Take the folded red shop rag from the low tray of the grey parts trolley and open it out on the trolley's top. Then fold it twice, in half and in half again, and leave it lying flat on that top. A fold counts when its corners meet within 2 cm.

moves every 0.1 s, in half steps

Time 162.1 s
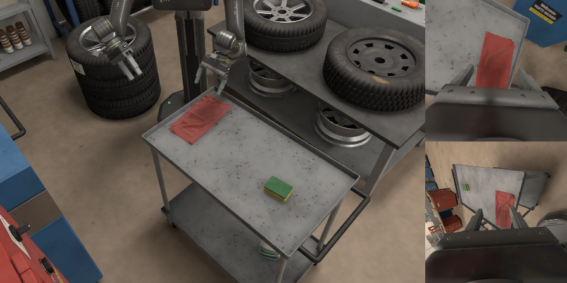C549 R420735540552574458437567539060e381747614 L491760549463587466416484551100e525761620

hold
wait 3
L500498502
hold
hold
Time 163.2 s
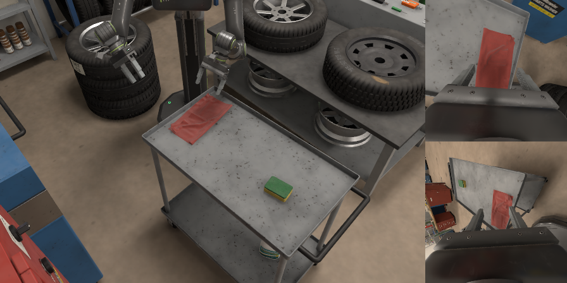C549 R423740540551576460429563530057e386748614 L491763552463587467418487556088e525763623

R530542501492474519494 L504530532495516491500
R530542499490474519490 L504530534497518490490
R528542499490474519500 L504530536497518492500
R528542499490474519497 L502530534495518492490
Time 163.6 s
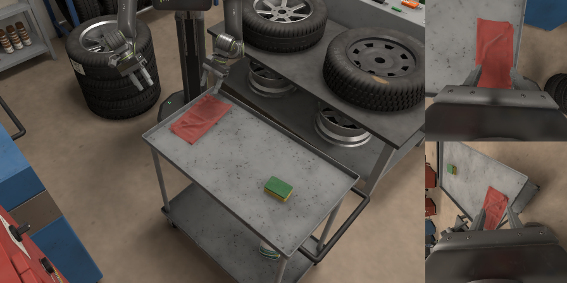C549 R430750539547581465416553510047e396751615 L492770559465589469426494567064e523768631

R530540499490474519500 L502530534495518491500
R530540497490474519496 L504532534495518491490
R528540497488474519500 L504532534497518492500
R528540499488474517497 L504530534497516492490
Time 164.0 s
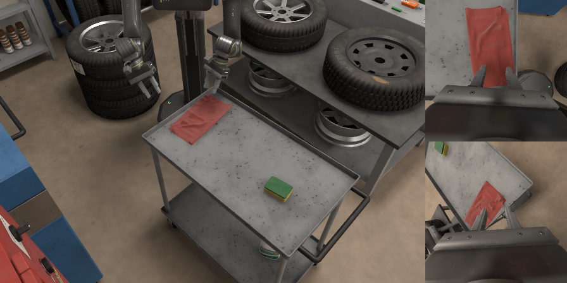C549 R437759538542585467409540488040e405753617 L493778566467590471436501577044e520771640

R528540497490474519500 L504530534495516491500
R528542497490474519496 L504532534495518491493
R530540497490474519500 L504530532497518492500
R528540499490474519497 L501528528501518492500
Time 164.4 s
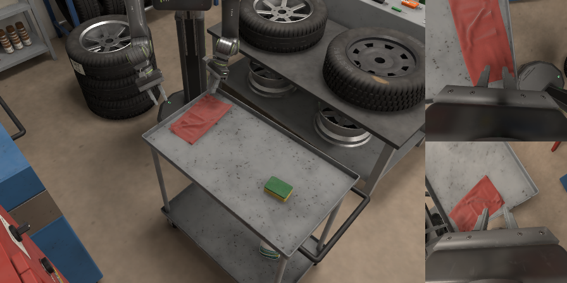C549 R443769537536588469409525467033e414754619 L494785573469591473447507585027e518774649

R528540497490474519500 L500526520503518492500
R528542497490474519496 L498526514507516493500
R528542497490474519500 L497524512509516493500
R528544495490474517500 L499520510509516493497
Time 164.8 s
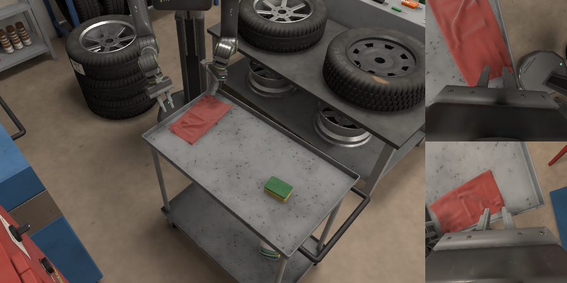C549 R450779536529591469416509447026e421754621 L493791577471594481459506591027e516775651

R531558489491480513500 L499518508509516495500
R532570482493488509500 L497516506508514495500
R528562483496494504500 L499514506506510495500
R519546488 L498510504506508497500
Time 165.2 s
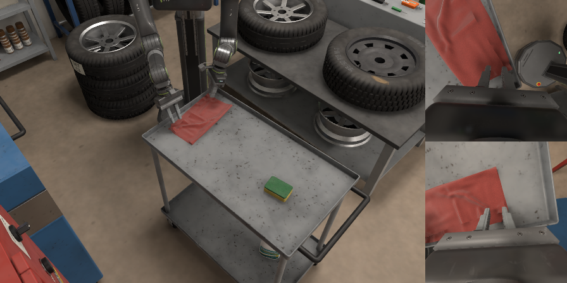C549 R456791532526591468422500438026e426752620 L493794578473596489469502595024e515774649

R508522495
R500504500 L498500502
L498498504
hold
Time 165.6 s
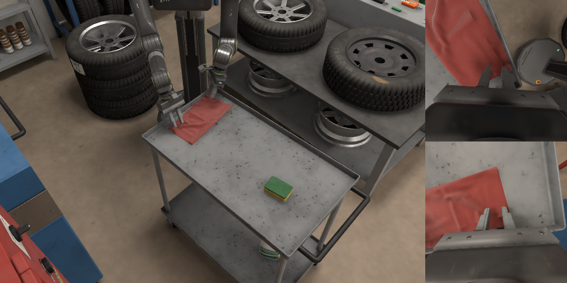C549 R458796531525591468422500438026e426751620 L493796578473596492471500596024e515774648

hold
hold
L498498500
L498498500500500498500
hold
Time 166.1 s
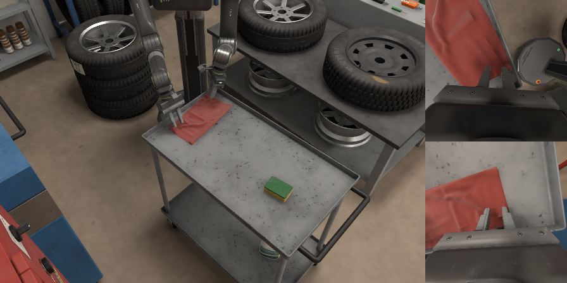C549 R458796531525591468422500438026e426751620 L493796578474596492471500596024e515774648

hold
hold
R504510498500500500497 L498512498
R505524491 L495526494500502500500
R503524494 L498530496
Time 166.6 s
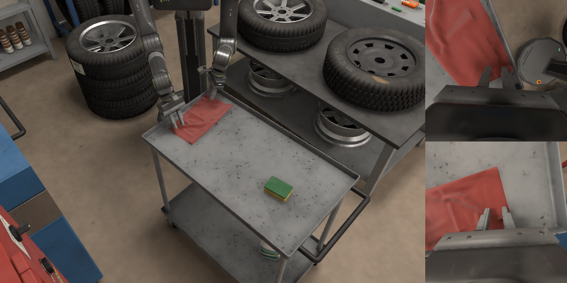C549 R458798530525591468422500438026e426750618 L493798577474596492471500596024e514774649

R500518500 L498524500
L500512502
R498500504
L500498502500500500497
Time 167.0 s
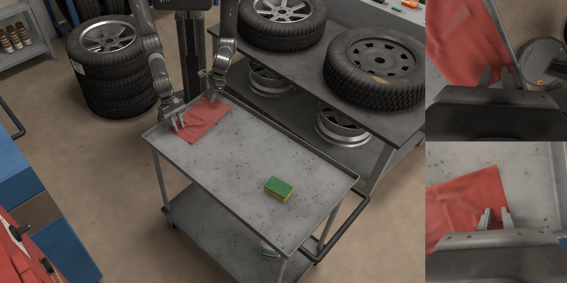C549 R459801529525591468422500438023e425750618 L493802577474596492472500596024e514774650

L498498502
hold
L498498502500500500509
hold
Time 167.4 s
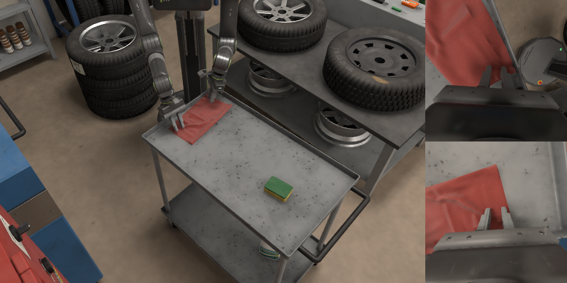C549 R459802529525591468422500438023e425750618 L493802577474596492472500596021e514774649

hold
R498500502
R498506502 L500506500
R498512502 L500512500
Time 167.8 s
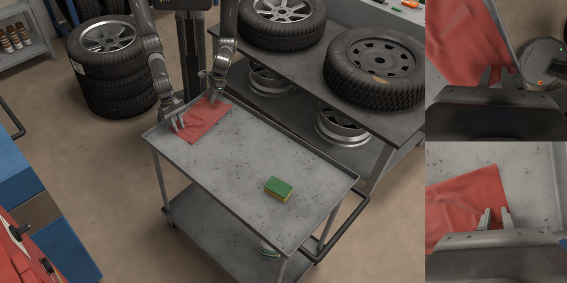C549 R459803529525591468422500438023e425750618 L493803576474596492472500596023e515774649

R498510502 L500510502498498500500
R498508502 L500506502
L500506502500500500500
R498506502502500502495 L500504502502500500496
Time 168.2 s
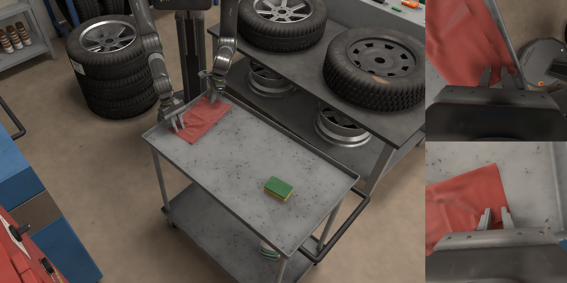C549 R459803529525591467422500438023e425749618 L493803577473596491471501596023e515774650

L498504502
R500506502502500500490 L498504502500500500491
R498506504500500500490
R498504504500500500490 L500504502500500498497
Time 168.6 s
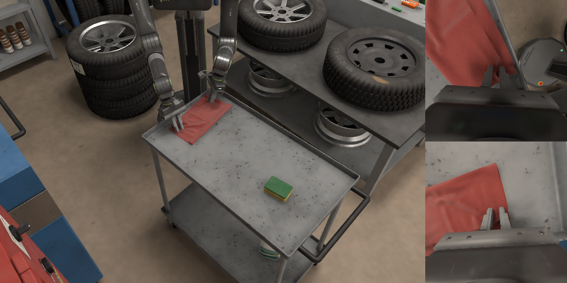C549 R459803529525591468422499438014e425749617 L493804577473596492471500596014e515774650

R498504504502500500497
R498504502502500500495 L498502500500500500497
hold
R498504504500500500497 L500504502500500500497
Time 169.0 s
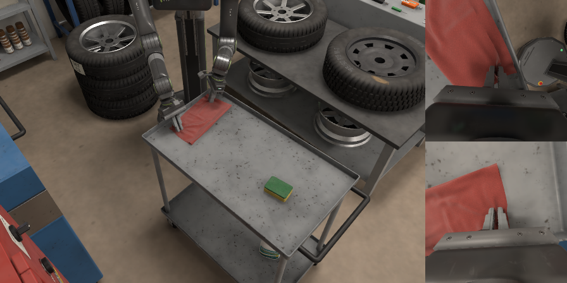C549 R459803529525591468422500438002e425749617 L493804576473596492471500596002e515774650

hold
R500504504
L500502502
R499504506
L500504502
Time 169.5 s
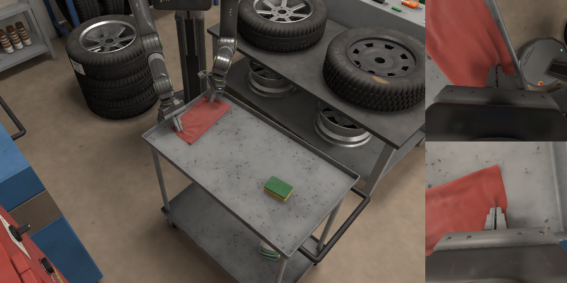C549 R459803529525591468422499438002e425749617 L493804576473596492471500596002e515774650

hold
hold
R498486504499500494500 L504486500494500499500
R502464504498498486500 L508466497485498496500
R510440497496498480500 L511444493479496494500
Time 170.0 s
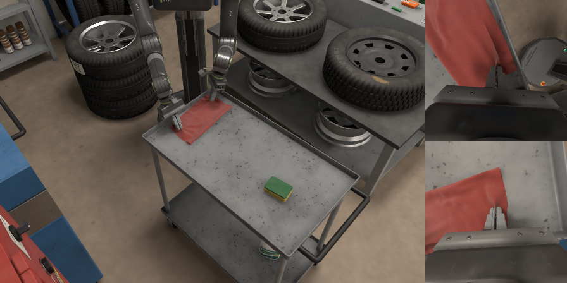C549 R459800529530590467422503437002e424751619 L494800576475596487471506595002e514775651

R517428490493498477500 L517430486477496494500
R526424481491498475500 L528426479477498494500
R535426474493496477500 L535428472477498496500
R543432467494496481500 L543434467480498498500
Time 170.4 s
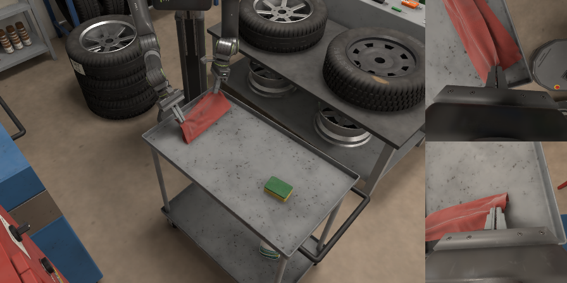C549 R465784525546581464425513435002e423749616 L500784571478593469469523592002e519774648

R547442467494498485500 L547442467484498498500
R547450469497500488500 L547450467488498497500
R539458474497500492500 L539460472492498499500
R508478495 L509480495
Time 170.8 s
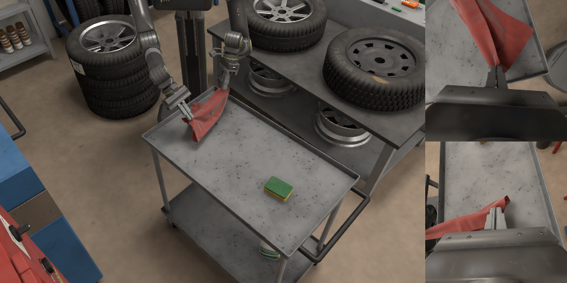C549 R475773517553576462427518434002e425739608 L510774563480590460468532589002e534770640

R476500519500500500500 L476502519502500500500
R452522536503500506500 L452522536506502499500
R443536545503502512500 L442536543510502501500
R447548544504502516500 L446548542516502502500
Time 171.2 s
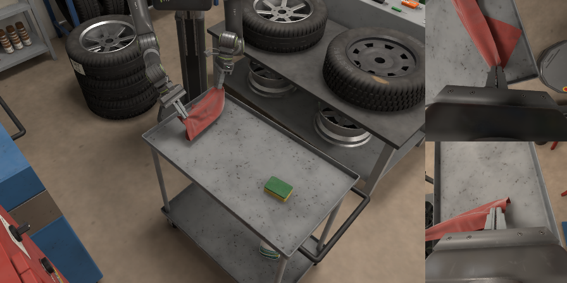C549 R466777523549578462426516435002e422747614 L502778569479591465469528591002e522773646

R454556539506502517500 L452556540518502502500
R459562533506502519500 L459562533521502504500
R467564528506502519500 L465564526521504504500
R478554519506502517500 L478554519517502504500
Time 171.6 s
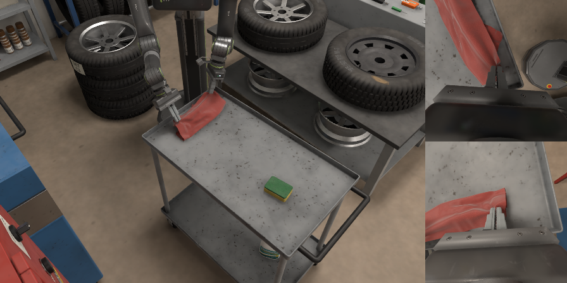C549 R458790530537586465423508437002e422753621 L492792577477595479470513595002e510774652

R489540511504502514500 L489540511512502503500
R497520506501500508500 L497520506
L500504502502500500500
R498498502500500500500
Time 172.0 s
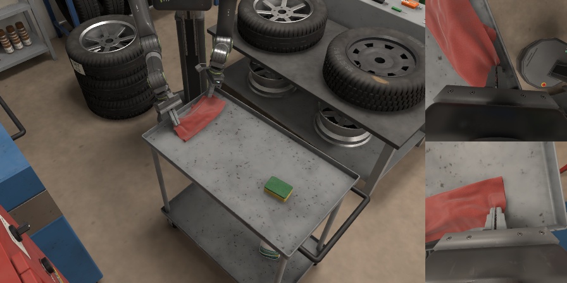C549 R456796532531589467422504437002e423754621 L491797578475596485471507595002e510774653

hold
L498498502
hold
R500496502500500500540
R500496502500500500540
